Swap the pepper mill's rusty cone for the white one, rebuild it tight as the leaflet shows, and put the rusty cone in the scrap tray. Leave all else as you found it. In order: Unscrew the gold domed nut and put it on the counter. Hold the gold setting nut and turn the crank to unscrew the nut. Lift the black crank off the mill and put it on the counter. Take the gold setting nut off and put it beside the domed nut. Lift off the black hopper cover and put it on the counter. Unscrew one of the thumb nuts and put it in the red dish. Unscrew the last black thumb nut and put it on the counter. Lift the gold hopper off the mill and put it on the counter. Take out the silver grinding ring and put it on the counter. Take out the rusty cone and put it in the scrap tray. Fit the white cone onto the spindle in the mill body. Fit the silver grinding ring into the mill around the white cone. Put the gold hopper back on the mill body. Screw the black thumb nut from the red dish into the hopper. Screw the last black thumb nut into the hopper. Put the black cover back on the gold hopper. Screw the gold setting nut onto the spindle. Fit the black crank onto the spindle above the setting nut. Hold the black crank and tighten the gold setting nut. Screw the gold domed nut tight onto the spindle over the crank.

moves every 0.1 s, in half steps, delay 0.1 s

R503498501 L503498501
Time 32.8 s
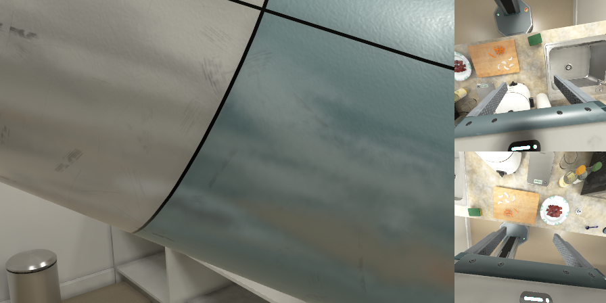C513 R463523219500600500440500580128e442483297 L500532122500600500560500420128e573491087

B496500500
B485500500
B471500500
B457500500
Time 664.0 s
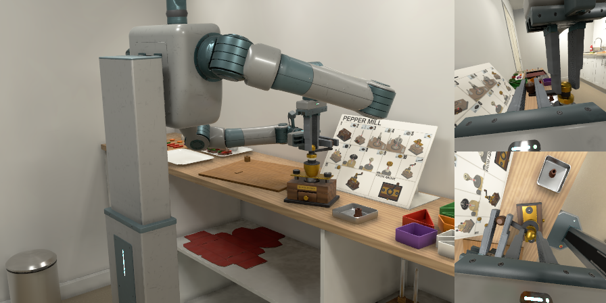C513 R570605711500600499434500425034e602552634 L591601715559500419419501441022e466600773

hold
R497498499500492500500
R497498499500454500500
R498498501500412500500
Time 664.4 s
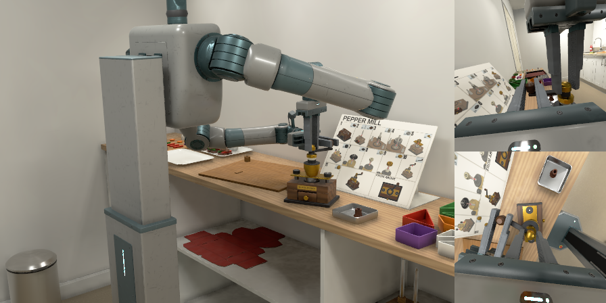C513 R570605711500600500435500424033e602552634 L591601715559500419419501441022e466600773

R498498501500376500500
R498498501500360500500
R497498499500354500500e509468500
R497496499500352500500
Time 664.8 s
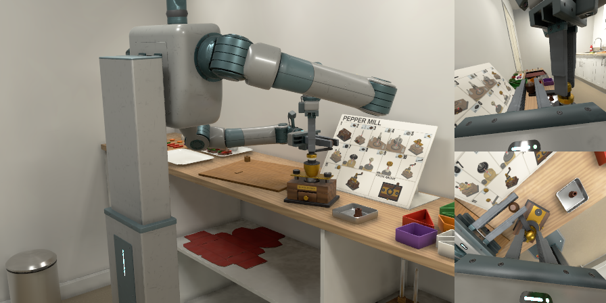C513 R570605711500600500484500401033e603550634 L591601715559500419419501441022e466600773

R497496499500350500500
R497498499500350500500
R499498498500350500500
R499498498500352500500
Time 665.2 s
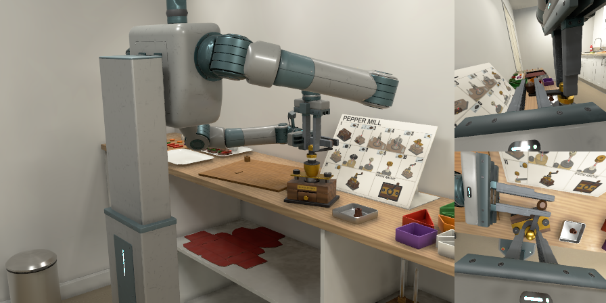C513 R570605711500600500568500427033e604545634 L591601715559500419419501441022e466600772

R499498498500352500500
R497498499500350500500
R497498499500350500500e506474503
R497498499500350500500e506472503
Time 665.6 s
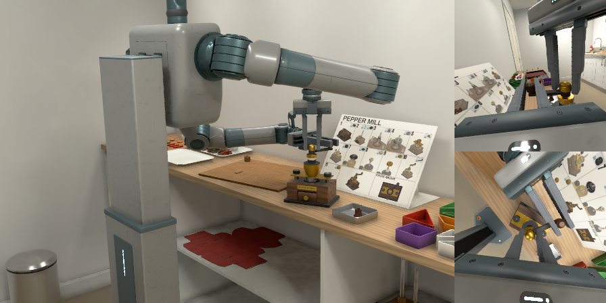C513 R570605711500600500600500499033e605542634 L591601715559500419419501441022e466600772

R497498499500350500500
R497498499500350500500
R497498499500352500500
R497498499502352499500
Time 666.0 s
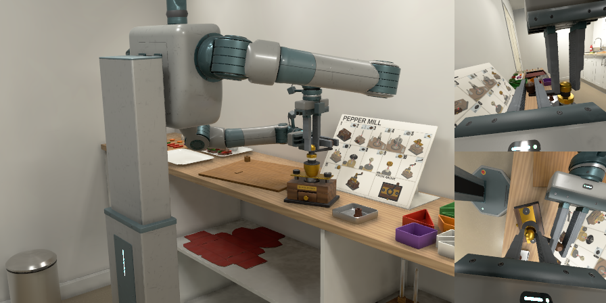C513 R570605711500600500570500572033e606538634 L591601715559500419419501441022e466601773

R497498499502352499500
R497498499502350499500
R497498499500350500500e504478502
R497498499500350500500e503476505
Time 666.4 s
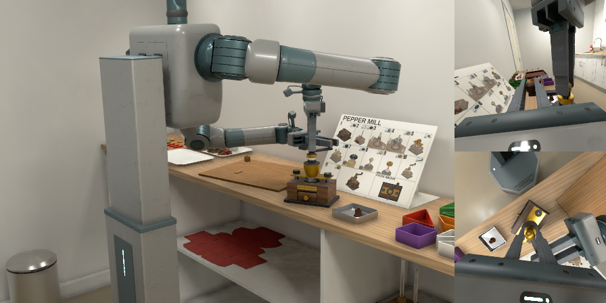C513 R570605711500600500497500600033e606535634 L591601715559500419419501441022e466601773

R498498501500350500500
R497498499500350500500
R497498499500350500500
R497498499500350500500
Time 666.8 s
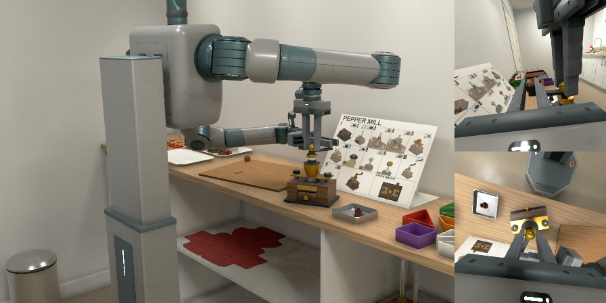C513 R570605711500600500425500566033e606532635 L591601715559500419419501441022e466601773

R497498499500352500500
R499498498500358500500e501482502
R499498498500396500500
hold
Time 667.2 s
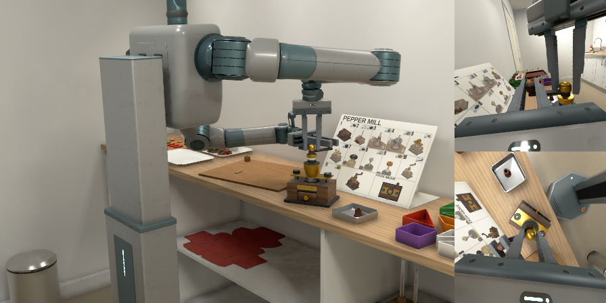C513 R570605711500600499400500493033e607529635 L591601715559500419419501441022e466601773

R497498499502474499500
R497498499502492499478
hold
R497498499500500500500
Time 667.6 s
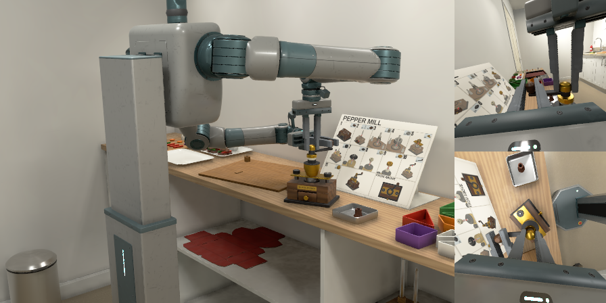C513 R570605711500600500403500476025e607528635 L591601715559500419419501441022e466600772

hold
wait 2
R497498499500534500500
R497498499500570500500
R497498499500598500500
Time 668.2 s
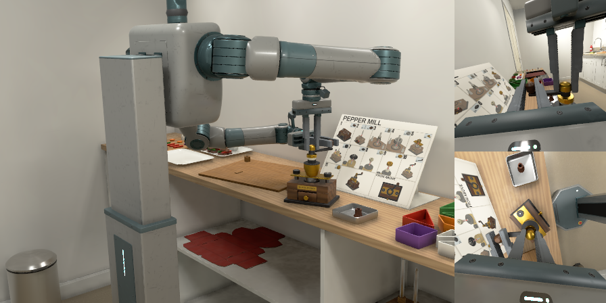C513 R570605711500600500402500479025e607528635 L591601715559500419419501441022e466600772

R497498499500610500500
R497498499500614500500
R497498499501616502500e499512498
R497498499501616502500
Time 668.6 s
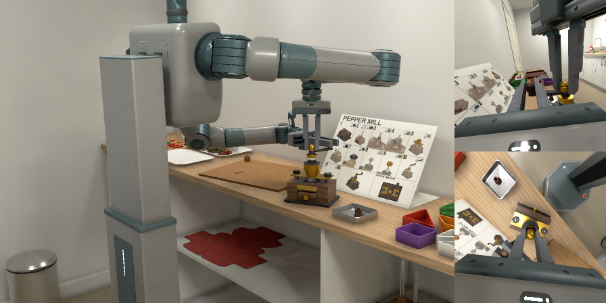C513 R570605711500600500406500533025e606530635 L591601715559500419419501441022e466600772

R497498499501616502500
R496498500501616502500
R496498500500616500500
R496498500500616500500
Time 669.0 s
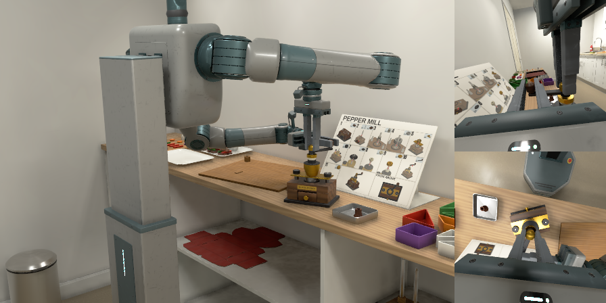C513 R570605711500600500443500582025e606532635 L591601715559500419419501441022e466600773

R496498500502616499500
R496500500503616501500
R496500500503616501500e498514497
R497500502503616501500
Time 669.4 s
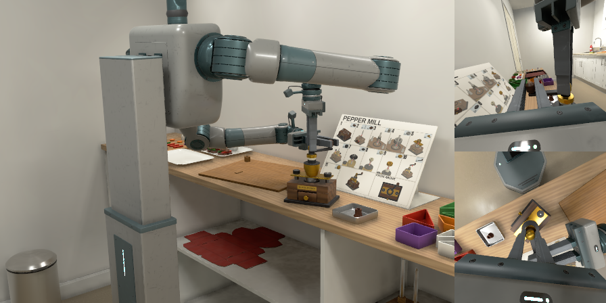C513 R570605711500600499503501600025e606535635 L591601715559500419419501441022e466600773

R497500502503616501500
R497500502503616501500
R497500502503616501500
R498500501502616499500
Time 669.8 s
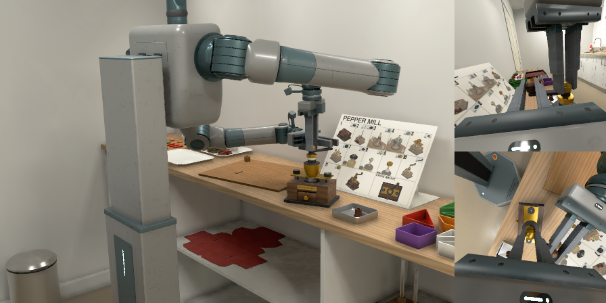C513 R570605711500600500555500584025e606537634 L591601715559500419419501441022e466600773

R497500499500610500500
R497500499500580500500
hold
hold
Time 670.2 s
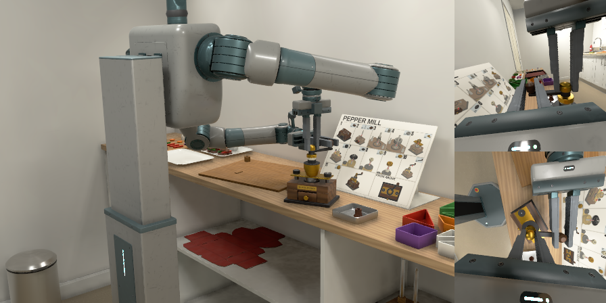C513 R570605711500600500593500537025e605540634 L591601716559500419419501441022e466600773

hold
hold
hold
R497500499500532500500e500500500
